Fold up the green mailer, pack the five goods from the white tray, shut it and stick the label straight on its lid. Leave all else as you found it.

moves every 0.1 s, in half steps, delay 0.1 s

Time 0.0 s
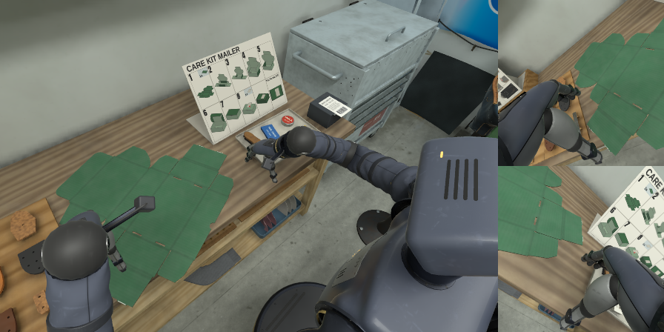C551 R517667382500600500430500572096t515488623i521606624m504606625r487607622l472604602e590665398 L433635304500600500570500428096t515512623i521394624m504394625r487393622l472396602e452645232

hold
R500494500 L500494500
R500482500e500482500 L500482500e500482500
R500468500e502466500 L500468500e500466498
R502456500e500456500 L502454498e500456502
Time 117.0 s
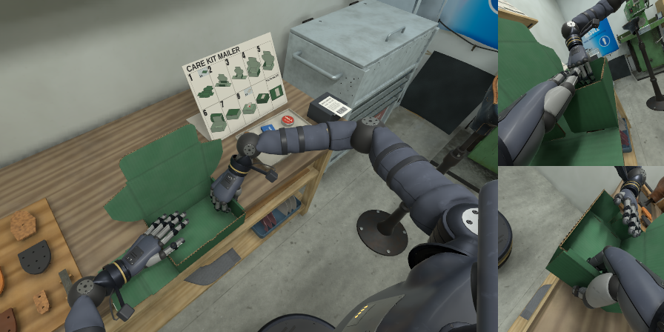C551 R493685358504600505430507429003t515537624i519556624m504556623r487554621l473561609e582620374 L455686321549579536459558430030t557397574i527357597m504347602r483355598l460376583e447650218

Lt502500500
Lt502500500
Rt500524490i501486495m501496499r501496498 Lt498499500l500503503
R500500500498502502500t500508497i501495498m500499499r500499499 L503516496t495498501l500503503
R500494502495504503500t500499500i499501500m500501500r500501500l500501500 L501514496t495498501
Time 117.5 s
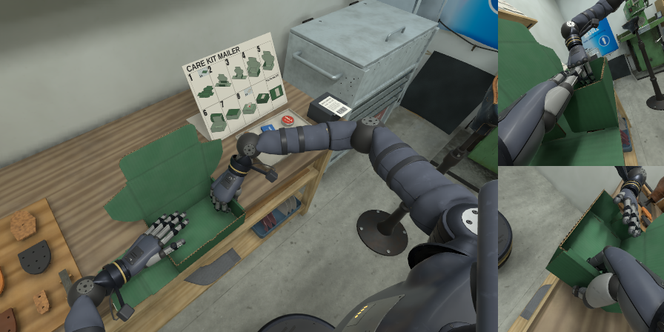C551 R493685358504600505430507429004t515537624i519556624m504556624r487554621l473561609e582620374 L455686321549579536458558430030t559397574i527357597m504347602r483355598l460376584e447650217

R500484502492506507500t500498500i499502500m500502500r500502500l500502500 L501512496t495499501l500502502
R500476502490508510500t499500500i499500500m500501500r500501500l500501500 Lt496499500
R500478502492506509500t500499500i500501500m500501500r500501500l500502500 Lt499499500l500502502
R499484504494504507500t500492500i500507500m500506500r500508500l500507500 Ll500501502
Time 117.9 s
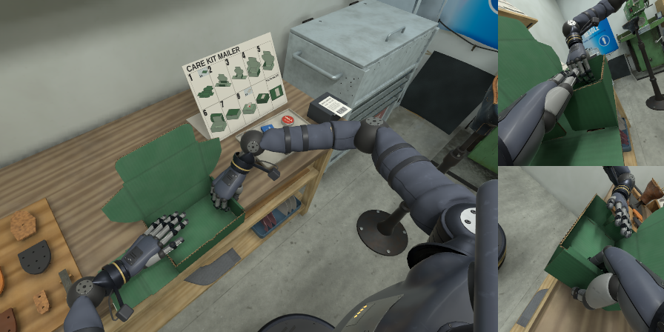C551 R493682357500600500427499432009t515535624i519558624m504558624r487557621l473563609e586620375 L455686321549579536459557429028t552395575i527357597m504347602r483355598l460378585e447650217

Rt500486499i501515500m500514500r499516500l500511500 Lt501500500
R500498502t500489500i502517500m500514500r500515499l500508500
Rt500495500i502514500m500512500r501507500 Ll499501501
Ri501503501m500507501r501500500 Lt501500500l499502502
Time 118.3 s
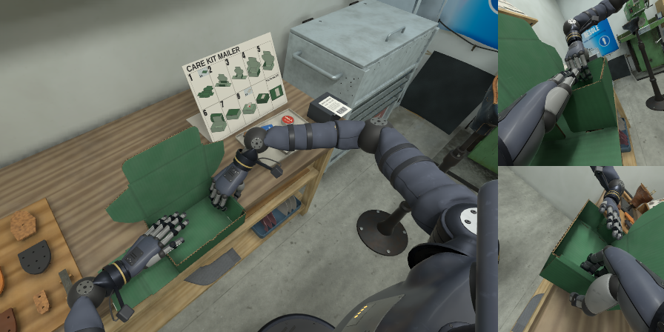C551 R493679358496600497426495433034t515523624i520572625m504571624r486572621l473572609e588620375 L455686321550579536459558429028t553395574i527357597m504347602r483355598l461378586e447650217

Ri500495501 Ll499502501
Ri500493501m500496501 Lt499500500l499501500
R498504502i500495500m500494500r500498500 Ll499500499
Ri500496499m500494500 Lt502501500l500501501
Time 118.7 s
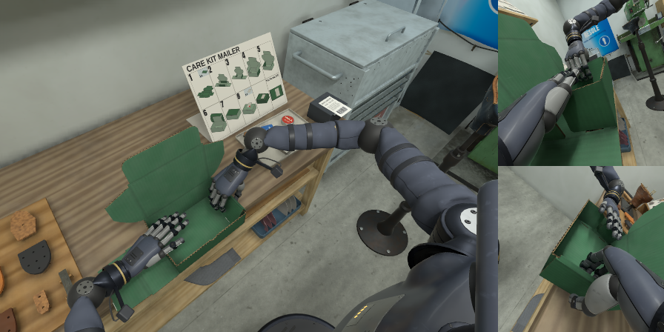C551 R492679358496600497426495433038t515522624i521574626m504577625r487573621l473573609e588620375 L455686321550579536459558429028t553395574i527357597m504347602r483355598l460379587e447650217

Ri500496499 Lt504502500
R500502502
hold
hold
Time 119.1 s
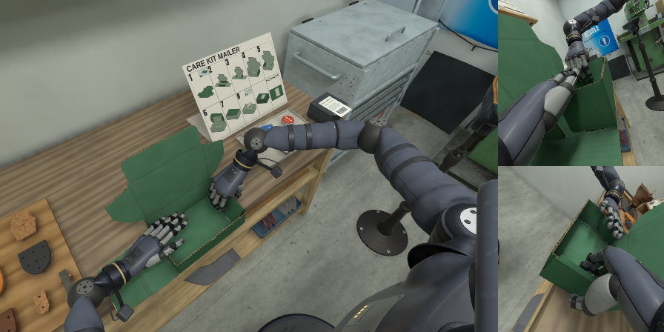C551 R492680358496600497426495433034t515522624i521571625m504572625r487571621l473573609e587621375 L455686321550579536459558429029t555396574i527357597m504347602r483355598l461379586e447650217

Rm500499500 Ll499500501
Ri500497500 L500512500498500498500t500500501
Rm501498500 L500516500500500500500l499499500
L500518502502500502500t501500500l499499499
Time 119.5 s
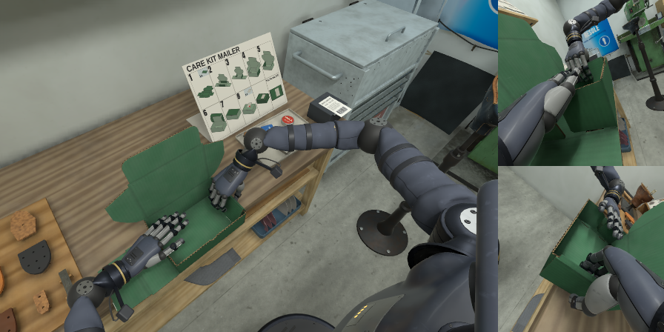C551 R492680358496600497426495433034t515522624i521571625m504572625r487571621l473573609e587621375 L455686321549579536459558430029t556397574i527357597m504347602r483355598l460378586e447651217

L498520502503500505500
L498520502502500502500
Lt501501501
Ri500499499
